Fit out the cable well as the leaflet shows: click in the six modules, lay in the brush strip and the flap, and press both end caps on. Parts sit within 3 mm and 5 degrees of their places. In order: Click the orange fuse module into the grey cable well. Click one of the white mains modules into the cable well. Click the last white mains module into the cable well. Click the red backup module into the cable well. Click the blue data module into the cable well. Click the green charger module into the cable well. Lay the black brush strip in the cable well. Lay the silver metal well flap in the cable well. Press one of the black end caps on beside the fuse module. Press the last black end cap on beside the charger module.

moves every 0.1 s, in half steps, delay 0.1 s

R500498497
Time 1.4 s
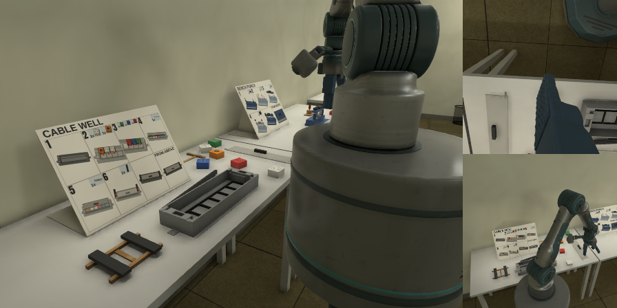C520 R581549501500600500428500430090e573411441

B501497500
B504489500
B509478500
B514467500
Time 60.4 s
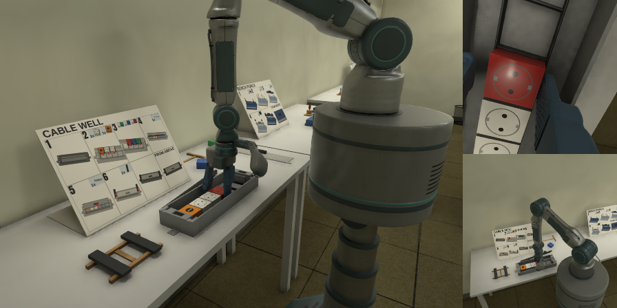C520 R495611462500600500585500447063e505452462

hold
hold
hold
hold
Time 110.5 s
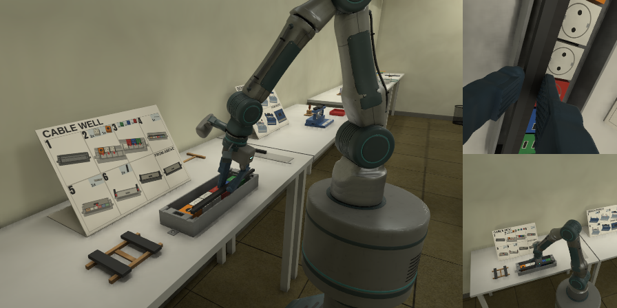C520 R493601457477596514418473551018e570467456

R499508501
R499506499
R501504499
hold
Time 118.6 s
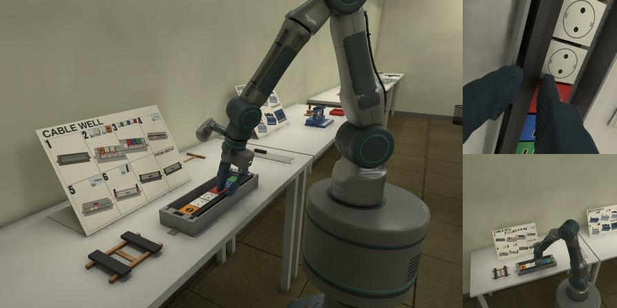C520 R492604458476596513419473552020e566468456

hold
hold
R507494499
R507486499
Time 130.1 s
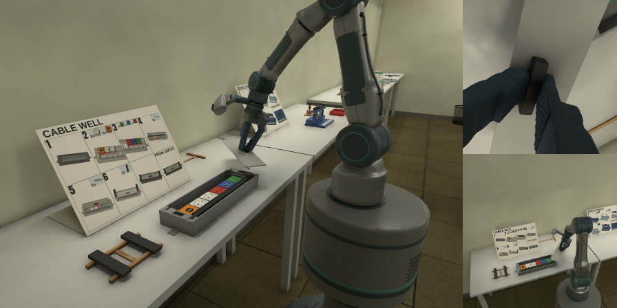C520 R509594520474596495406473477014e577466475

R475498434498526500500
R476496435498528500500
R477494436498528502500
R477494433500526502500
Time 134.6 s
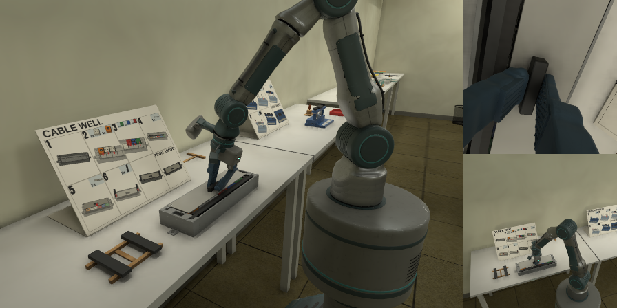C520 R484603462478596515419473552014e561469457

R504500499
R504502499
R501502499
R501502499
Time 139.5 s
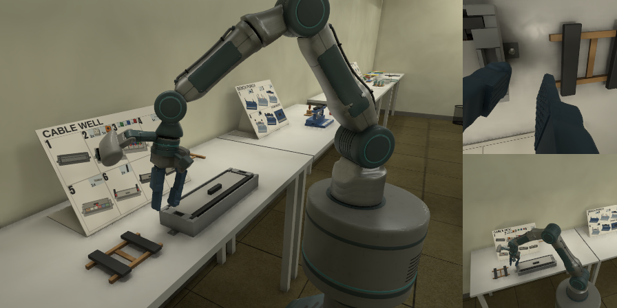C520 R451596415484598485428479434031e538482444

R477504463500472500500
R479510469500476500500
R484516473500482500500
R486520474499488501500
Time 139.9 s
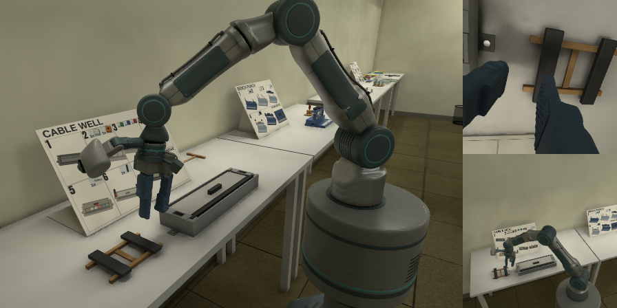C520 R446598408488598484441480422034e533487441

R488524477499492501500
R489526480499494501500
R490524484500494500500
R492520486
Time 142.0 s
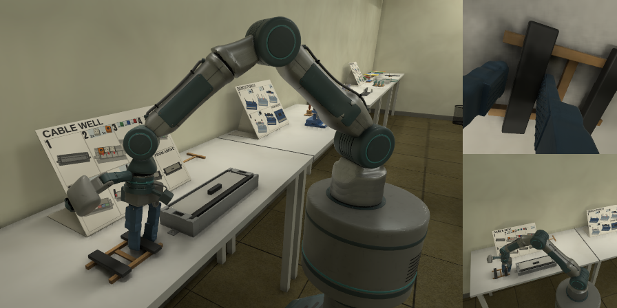C520 R441614402489598482448479417034e524497437

R504496499
R504494499
hold
hold
hold
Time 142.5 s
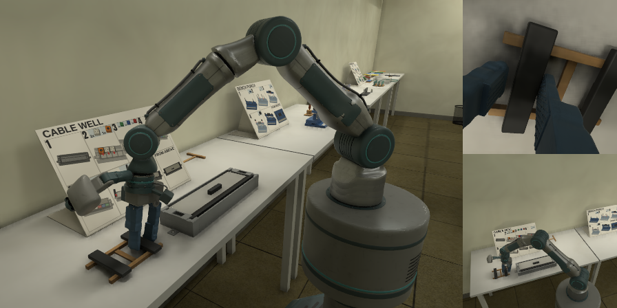C520 R441614402489598482448479417034e524497437

R503498500500500500476
hold
hold
hold
R503496500
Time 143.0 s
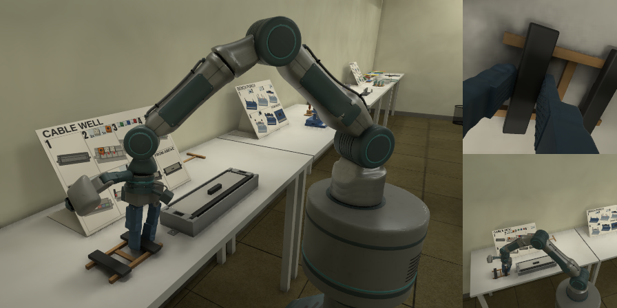C520 R442614402489598482448479417025e524497437

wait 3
R503490500
R501482499
R500470500
R500460500
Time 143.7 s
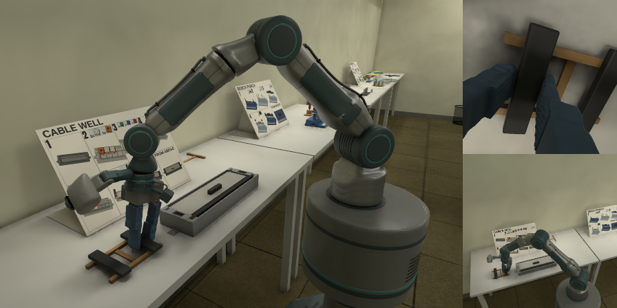C520 R442612401489598482448479417025e525496437

R501452501
R506450503
R514456509
R525464518
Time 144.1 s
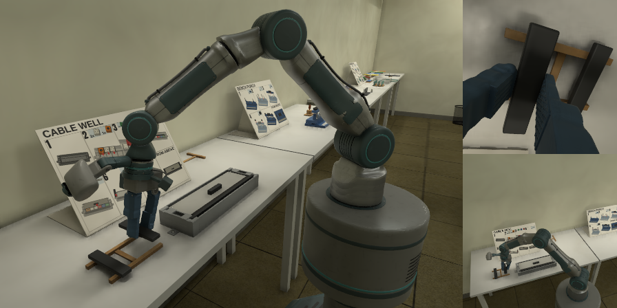C520 R442603402489598482448479417025e529491438

R537476529
R545486538
R552492545
R554494548
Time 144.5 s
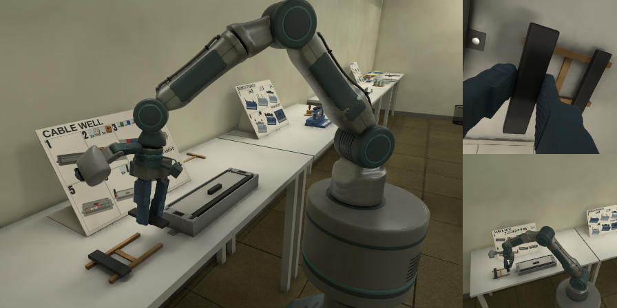C520 R449599408488598482448478417025e535485442

R555496545
R549500542
R540504534
R530504527
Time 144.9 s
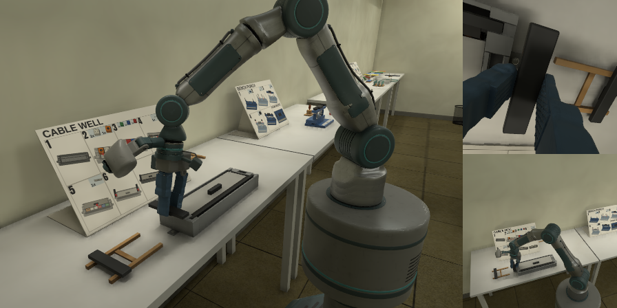C520 R459599417488598482448478417025e542480447

R520508519
R512508513
R508506509
R505502506
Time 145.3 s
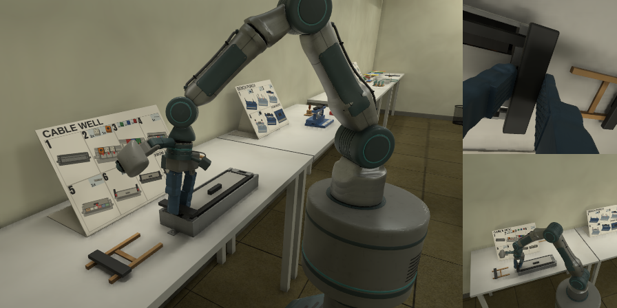C520 R462601421489598482448479417025e543479448

hold
hold
hold
R501500501
R498500504
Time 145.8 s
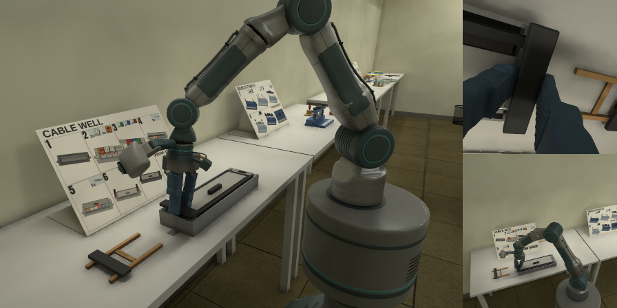C520 R463602421489598482448479417025e542479448

R498502504
R500500503
R501500501
hold
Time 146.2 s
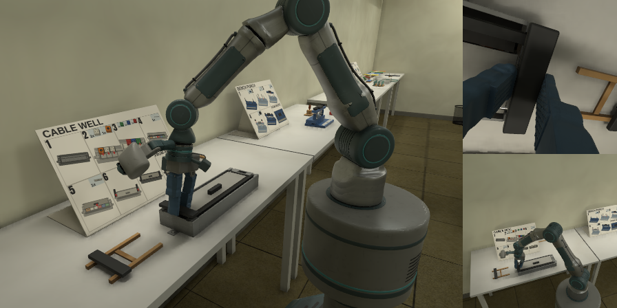C520 R462603422489598482448479417025e542479448

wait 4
R501500499
R503502500
R503502500
R503502500
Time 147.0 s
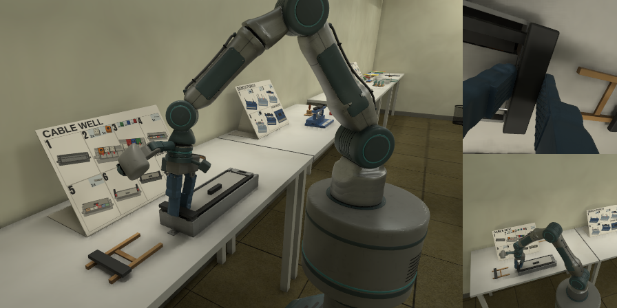C520 R462604422489598482448479417025e541480448

R503504500
R503506500
R501504501
R501502501
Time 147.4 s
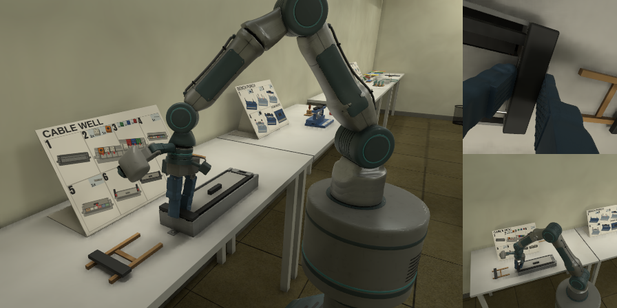C520 R462605422489598482448479417025e541480448

R501500501
hold
hold
R501502501
R501504501
R501506501
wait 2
R503502500
R501498499501500501515
R501496499500500500508
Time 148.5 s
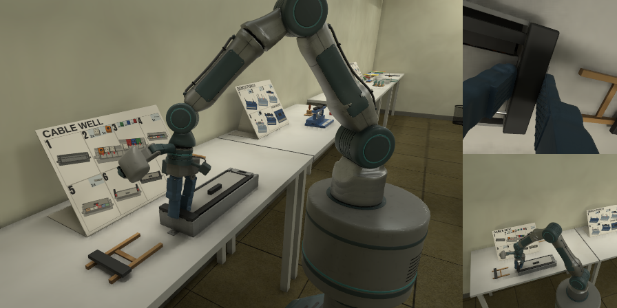C520 R462605422489598482448479417025e540480448

R500496497
hold
hold
hold
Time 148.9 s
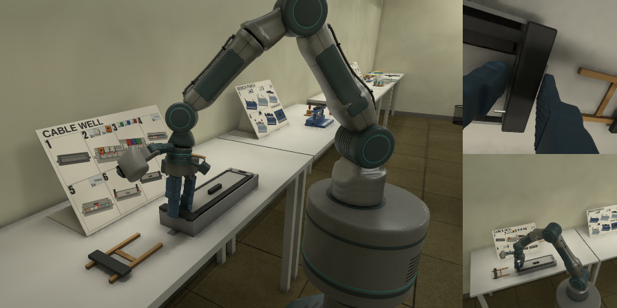C520 R462605422489598482448479417033e540480448

hold
R504494499
R503488500
R503480500
R499474499
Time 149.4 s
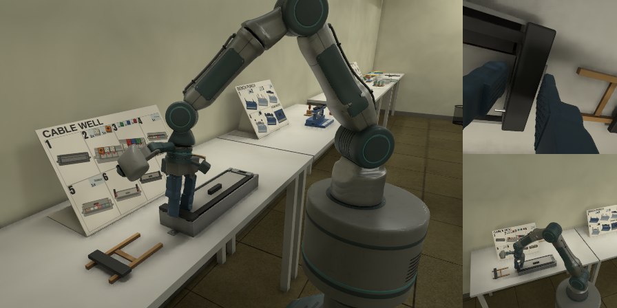C520 R462603422489598482448479417033e541480448

R492472488
R483476475501500501500
R471486459
R460494444
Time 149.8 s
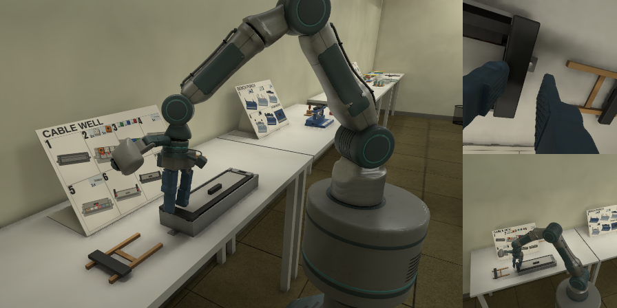C520 R458599417489598482448479417033e541480446

R451500434
R447504426
R446506428
R444508429
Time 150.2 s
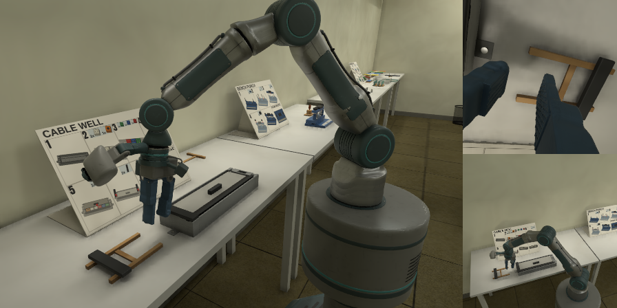C520 R447600403489598483448480417033e532488439

R444504432
R447502435
R454506442
R463512453
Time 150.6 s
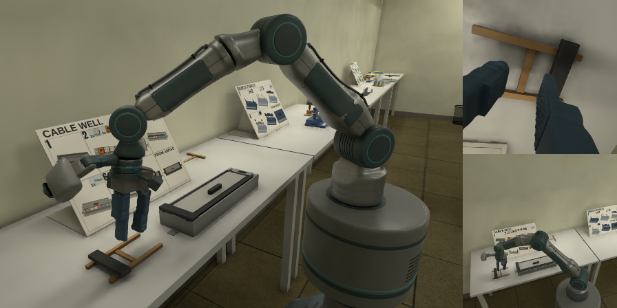C520 R436602390489598483448480417033e524498432

R474520464
R482520473
R490522482
R492518488
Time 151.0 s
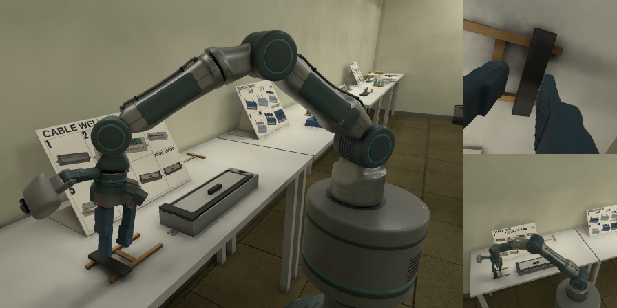C520 R431606384489598483448479417033e520505428

R496514493
R497506494
R500502497
hold
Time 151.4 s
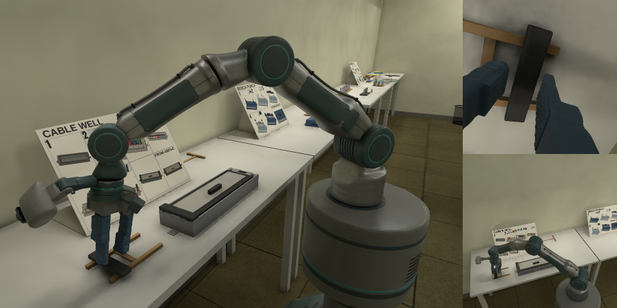C520 R430609383489598482448479417033e518507427

R503498500
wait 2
R503500500
R500506500
R499512501
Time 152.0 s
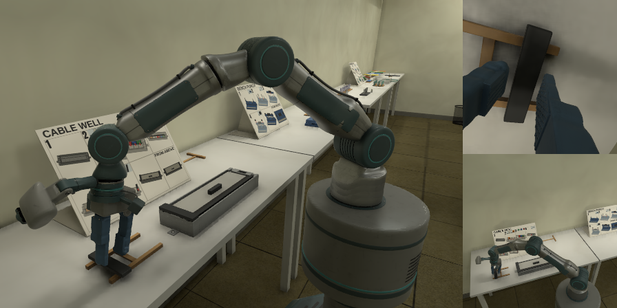C520 R430610383489598482448479417033e518507427

R499512501
R500512500
R501510499
R501508499
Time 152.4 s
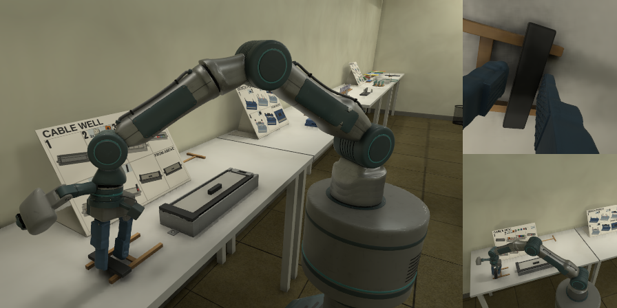C520 R430613383489598482448479417033e517509427

hold
hold
hold
R501496501500500500476
hold
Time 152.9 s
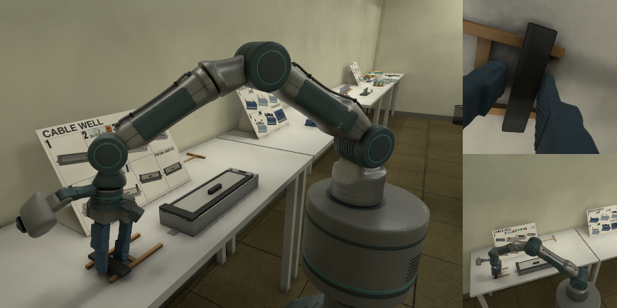C520 R430613383489598482448479417033e517509427

hold
hold
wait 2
R503490500
R504482502
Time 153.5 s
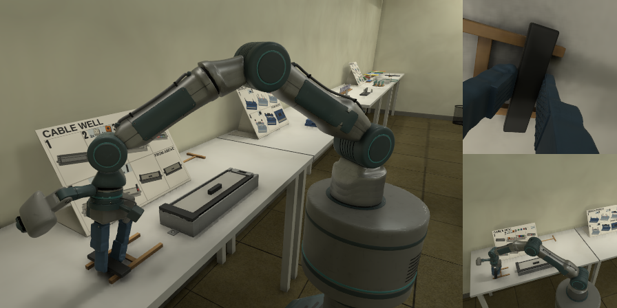C520 R429613383489598482448479417025e517509427

R508470506
R509460510
R511446512
R511442515
